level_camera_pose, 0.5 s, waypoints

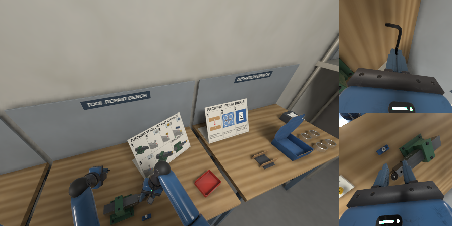R -122 759 252, -40 89 -23, -91 -40 4, 38. L -374 724 379, -5 73 68, -6 -68 73, 6. Base. Camera 860, 0 62 79, 100 0 0
R469690313460589477409460504038 L406681345495573568494432573006 B500500500

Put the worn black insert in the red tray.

R469689320439575475449486585038 L406681345495573568494432573000
